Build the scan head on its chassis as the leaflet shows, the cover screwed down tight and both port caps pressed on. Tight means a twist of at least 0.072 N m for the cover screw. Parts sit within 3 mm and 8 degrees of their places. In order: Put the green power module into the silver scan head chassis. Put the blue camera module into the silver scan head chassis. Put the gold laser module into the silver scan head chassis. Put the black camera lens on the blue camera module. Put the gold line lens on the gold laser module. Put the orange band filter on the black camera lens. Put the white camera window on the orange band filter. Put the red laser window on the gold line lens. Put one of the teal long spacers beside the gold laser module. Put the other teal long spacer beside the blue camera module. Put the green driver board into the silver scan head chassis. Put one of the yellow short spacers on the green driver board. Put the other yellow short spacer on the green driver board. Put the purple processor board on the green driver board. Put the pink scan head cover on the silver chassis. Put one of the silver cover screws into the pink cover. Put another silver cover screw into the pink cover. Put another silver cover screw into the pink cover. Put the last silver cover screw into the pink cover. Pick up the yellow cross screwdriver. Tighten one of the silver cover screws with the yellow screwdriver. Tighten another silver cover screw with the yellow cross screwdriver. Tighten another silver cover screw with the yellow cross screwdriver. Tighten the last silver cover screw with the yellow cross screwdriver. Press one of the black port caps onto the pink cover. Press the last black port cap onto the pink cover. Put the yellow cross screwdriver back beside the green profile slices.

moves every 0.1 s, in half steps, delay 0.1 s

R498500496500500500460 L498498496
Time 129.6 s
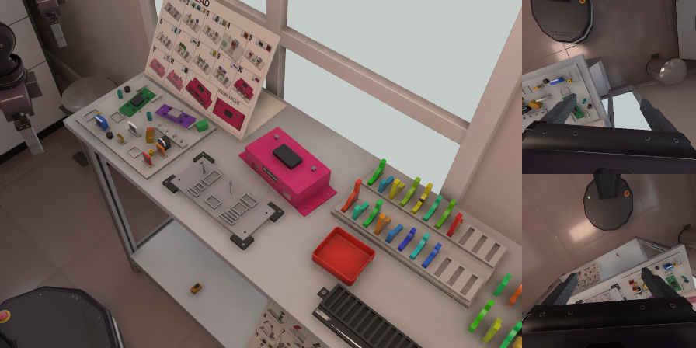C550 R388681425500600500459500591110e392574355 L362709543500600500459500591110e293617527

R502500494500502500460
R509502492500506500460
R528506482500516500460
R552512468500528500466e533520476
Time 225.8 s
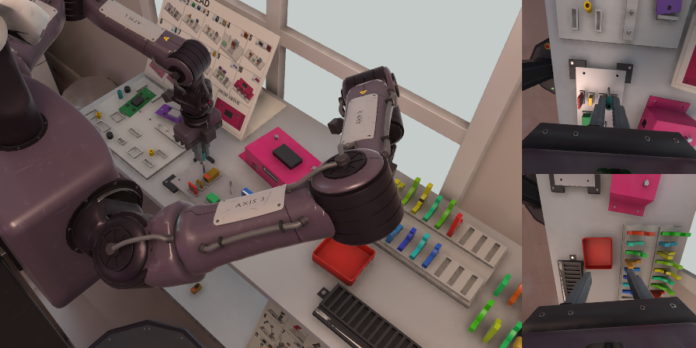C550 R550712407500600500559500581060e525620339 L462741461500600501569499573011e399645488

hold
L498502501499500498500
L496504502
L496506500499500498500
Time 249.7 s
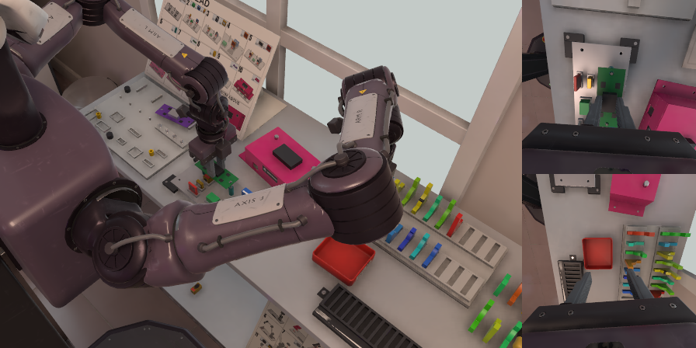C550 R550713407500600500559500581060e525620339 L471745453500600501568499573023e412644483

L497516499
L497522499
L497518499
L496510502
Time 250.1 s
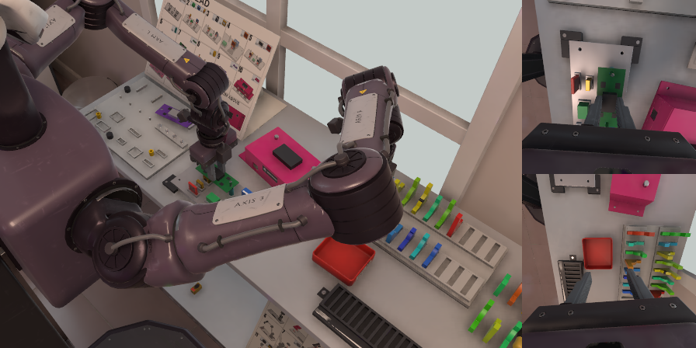C550 R550713407500600500559500581060e525620339 L471749452500600501568499573023e412646482

L496504502
hold
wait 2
L497502499500500500510
L497502499500500500507
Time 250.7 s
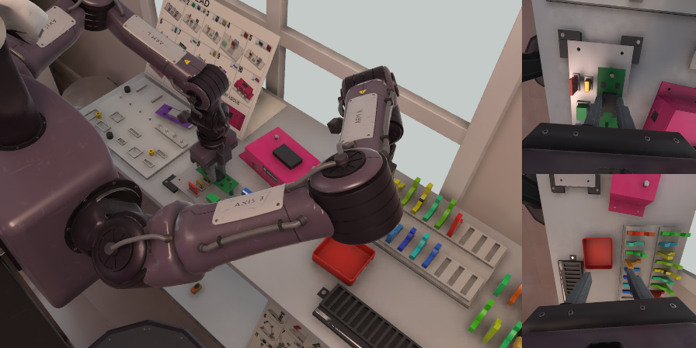C550 R550713407500600500559500581060e525620340 L471750453500600501569499573023e412647482

hold
hold
hold
hold
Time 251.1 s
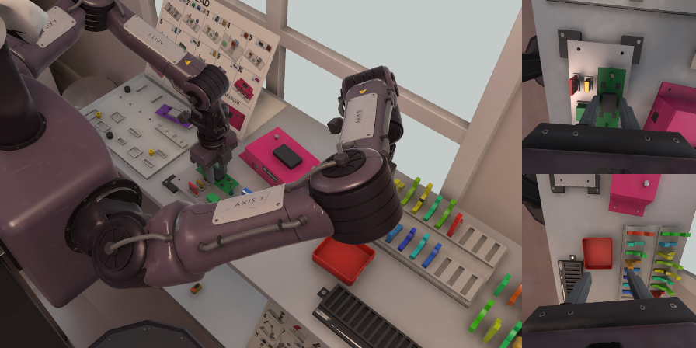C550 R550713407500600500559500581060e525621340 L471750453500600501569499573030e413647482

hold
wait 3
L490480503500496500500
L480462509500488500500
L459456522500472500500e458474518
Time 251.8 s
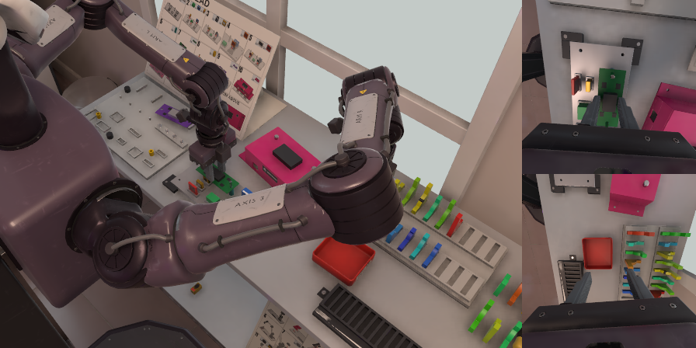C550 R550713407500600500559500581060e525620339 L470747453500600501567499575030e412646483

L437460534500454500494
L419474543499442498500
L408490549499436498500
L407500550500434500500
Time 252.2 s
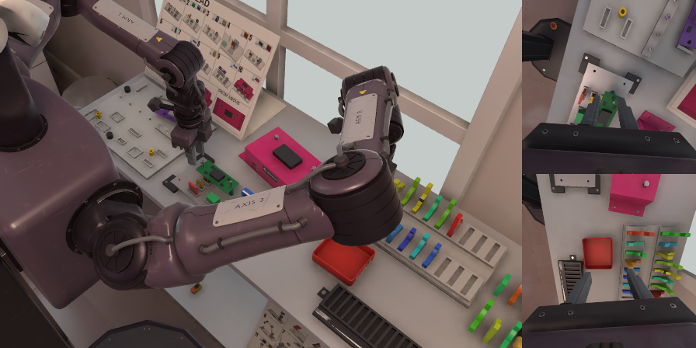C550 R550712407500600501559500581060e525621339 L456741461501600501535499593030e397642489

L407502550500432500500e405506512
L408508549500432500500
L412518547500436500500
L423538539501446502500
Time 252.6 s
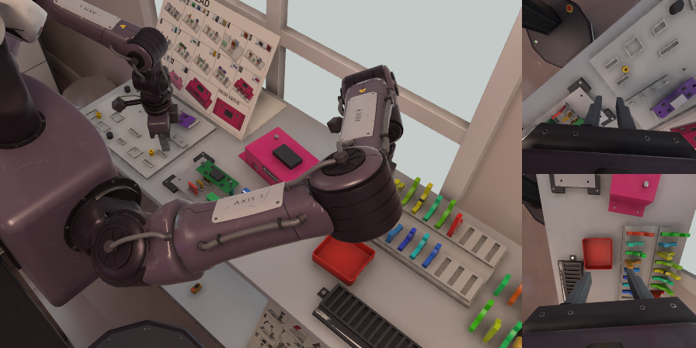C550 R550712407500600500559500581060e525620340 L436742472501600501485499599024e373644492

L442550531500458500500
L466542518500476500500
L486524508500490500500
L496510500
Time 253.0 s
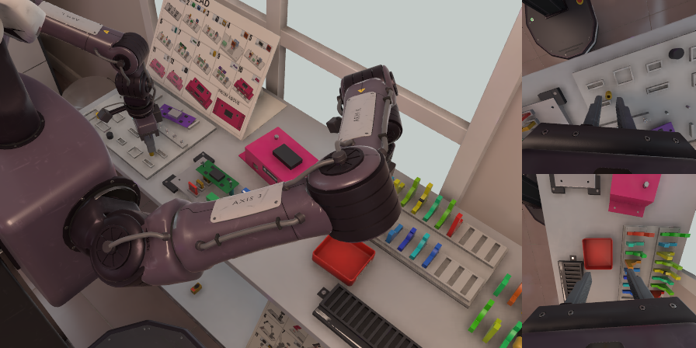C550 R550712408500600500559500581060e525620340 L425751478500600501459499591024e360650491

hold
hold
L499498498
hold
hold
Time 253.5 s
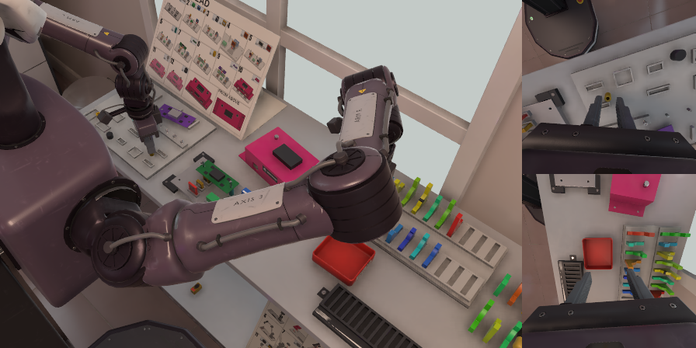C550 R550712407500600500559500581060e525620340 L425752478500600501459499591024e360650491

L501498497
hold
hold
hold
L498508496
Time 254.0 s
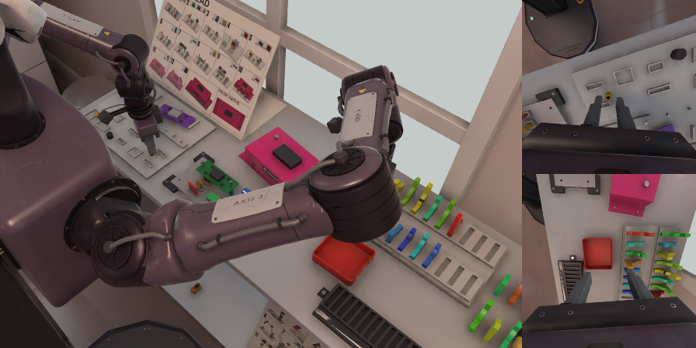C550 R550712407500600500559500581060e525620340 L426752478500600501459499591024e360650491

L497516495498500501500
L498518496
L500516500
L499510498
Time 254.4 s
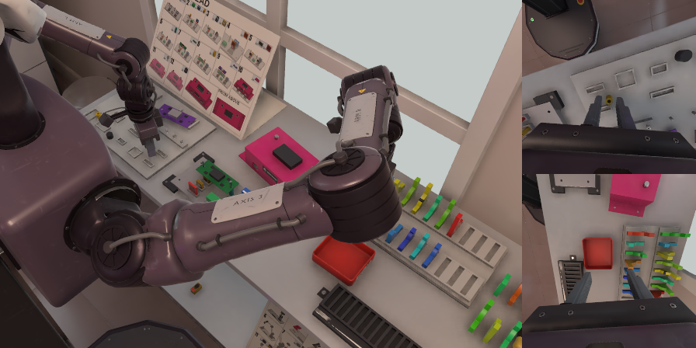C550 R550712407500600500559500581060e525620340 L425755478500600500459500591024e361652491

hold
hold
L499498498500500500476
hold
hold
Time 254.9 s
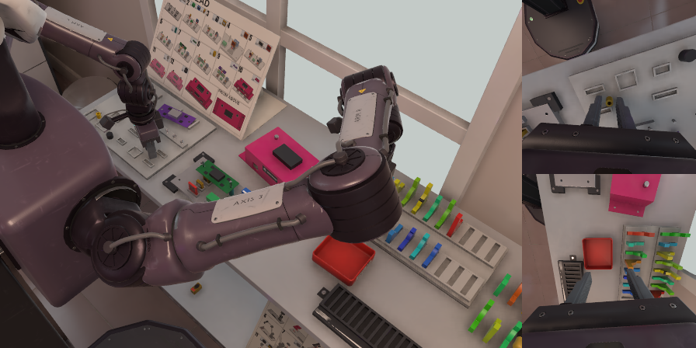C550 R550712407500600500559500581060e525620340 L426756478500600500459500591024e362652491

hold
hold
hold
hold
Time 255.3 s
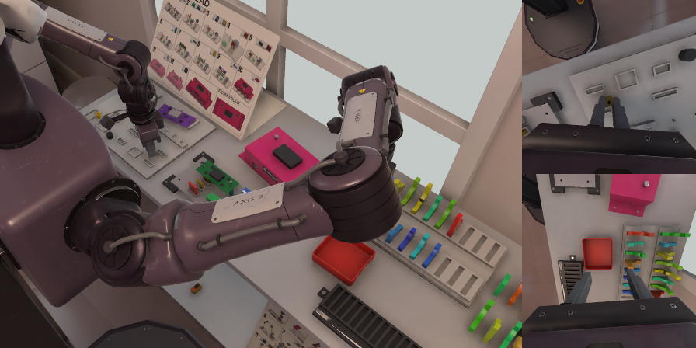C550 R550712407500600500559500581060e525620340 L426756478500600500459500591011e362652491

hold
L506474494502502499500e510486502
L519448490502506499500e517474502
L549442476500516500500e548476506
L577446461500524500500e587476506
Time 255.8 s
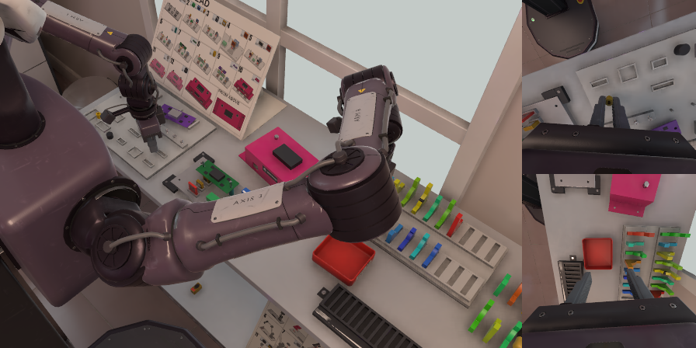C550 R550712407500600500559500581060e525620340 L429749476500600501462500593011e363649491

L599454452501530502500
L609464449500532500500
L602486452500532500500
L586504457502528499500
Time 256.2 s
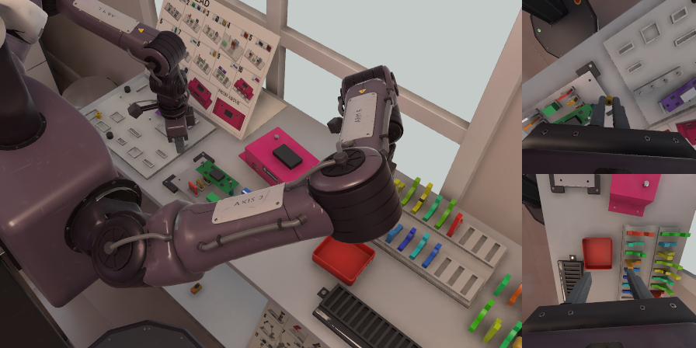C550 R550713407500600500559500581060e525620340 L451740466500600501484499599011e384645492

L556506470501518497500e566502483
L528498485499510498500e536494487
L509496495e517494493
Le503502501
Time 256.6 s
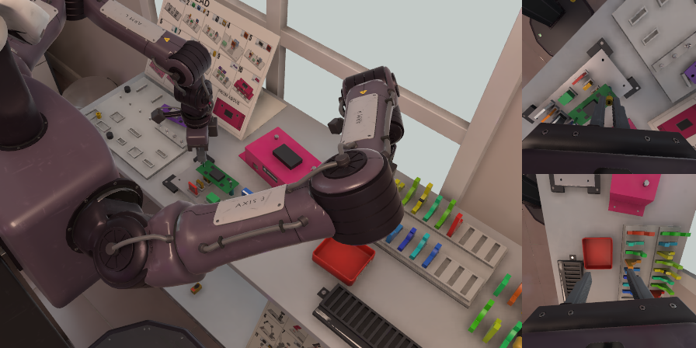C550 R550713407500600500559500581060e525621339 L462741461500600501497499600011e399644488

hold
hold
hold
hold
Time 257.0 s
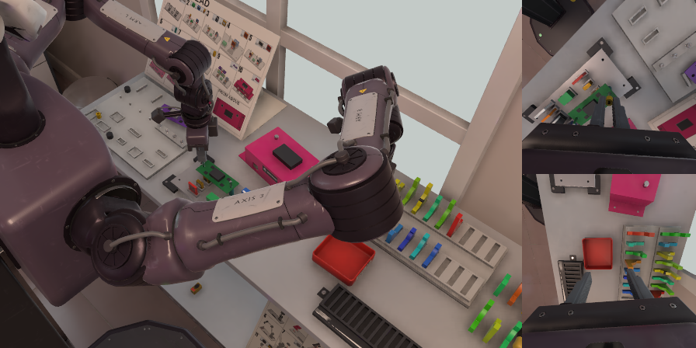C550 R550713407500600500559500581060e525620340 L462742461500600501496499600011e400644488

L496496500
hold
hold
hold
L497502499
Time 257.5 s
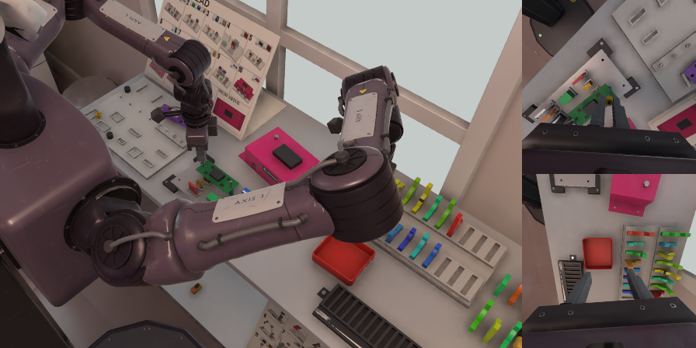C550 R550712407500600500559500581060e525620340 L462741461500600501496499600011e399644488

L498504501498500501500
L498506501
L497506499
L497506499
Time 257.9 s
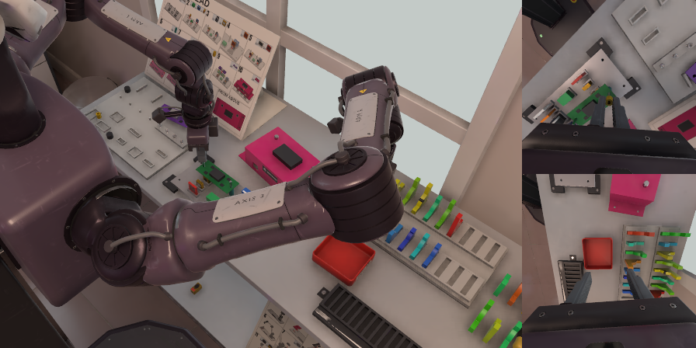C550 R550713407500600500559500581060e525620340 L462742461499600500496500600011e400645488

L497506499
L497506499
L496506500
hold
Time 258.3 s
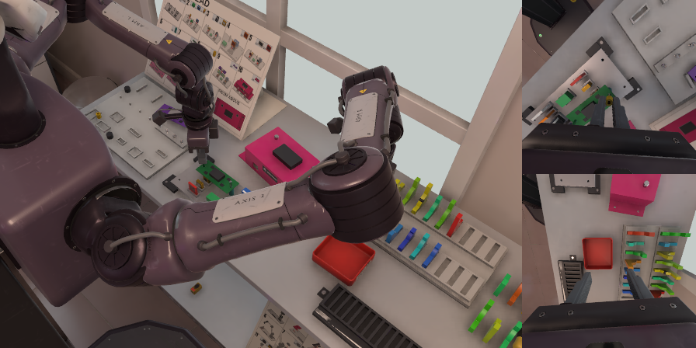C550 R550712407500600500559500581060e525620340 L462744461500600500496500600011e400646488

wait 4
L496500500
hold
hold
L494508501
L494518501
L496522500500500500500
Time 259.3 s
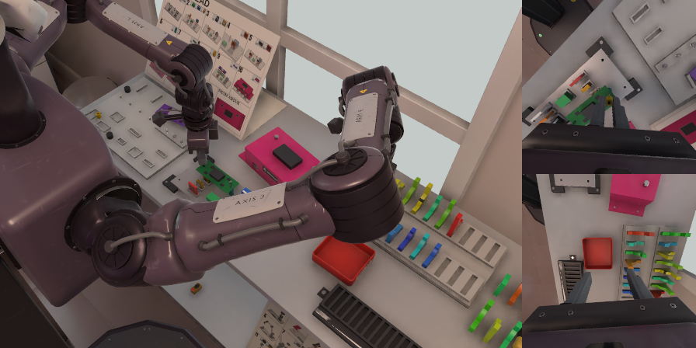C550 R550713407500600500559500581060e525620340 L462745461500600500497500600011e400646488

L496520500
L496512500
hold
hold
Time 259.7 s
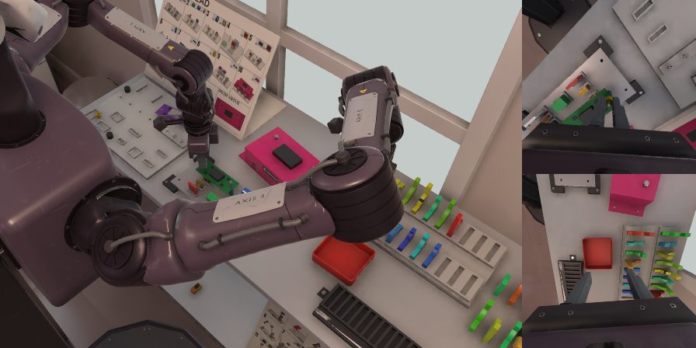C550 R550712407500600500559500581060e525620340 L462748461500600500496500600011e400648488

hold
L496504500500500500510
L496504500500500500508
hold
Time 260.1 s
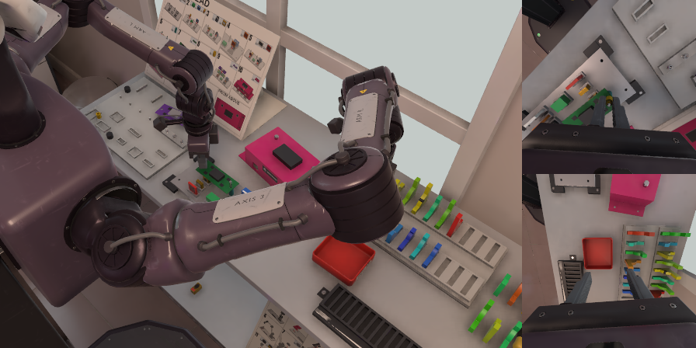C550 R550713407500600500559500581060e525620340 L462748461500600500496500600011e400648488

hold
hold
hold
hold
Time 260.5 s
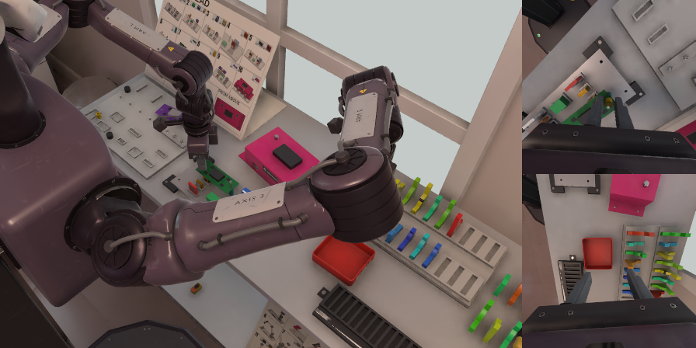C550 R550713407500600500559500581060e525620340 L462749461500600500496500600019e400649488

hold
hold
hold
L500498500
hold
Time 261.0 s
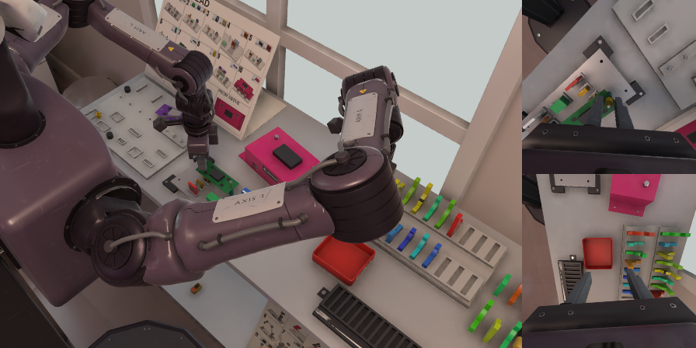C550 R550712407500600500559500581060e525620340 L462749461500600500496500600019e400649488

L499498498
hold
hold
L496478500
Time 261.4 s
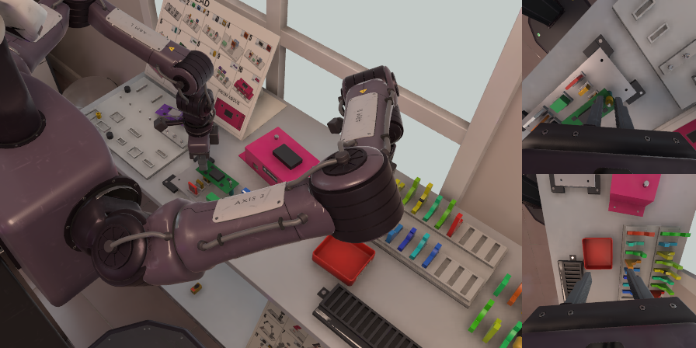C550 R550712407500600500559500581060e525620340 L462749461500600500496500600019e401649488

L491458505500502500500
L471458518500506500500
L445472532500512500508e443476512
L418486551500518500500e414480517
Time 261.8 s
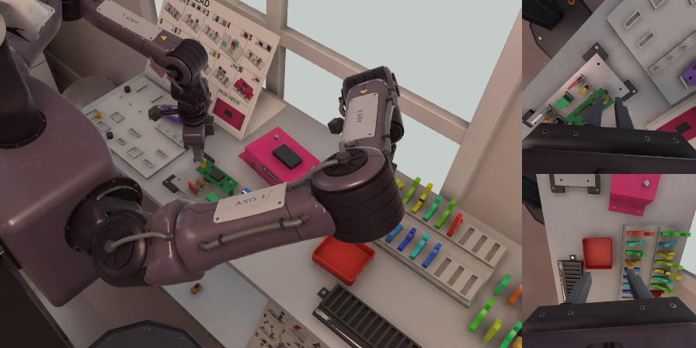C550 R551713407500600500559500581060e525620340 L458742464500600500500500600019e397645489

L397498566500524500500e390492516
L387504574500526500500e379496508
L385506573500526500500e380502496
L388504571501526502500e384506487
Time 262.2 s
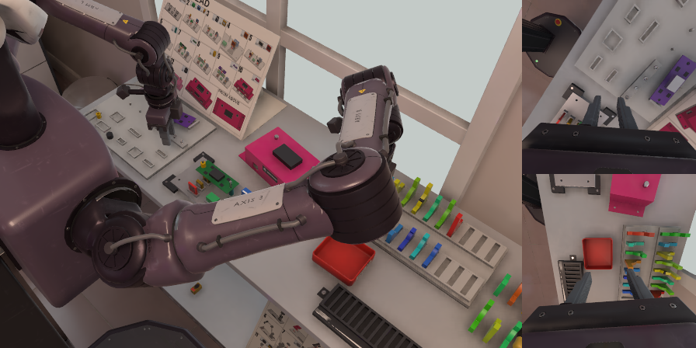C550 R550712407500600500559500581060e525621339 L436741478500600500518500598027e373643492

L388504571501526502500e390510477
L389504573501526502500e393514469
L389504573503528501500e405518462
L388506571503528501500e415524459
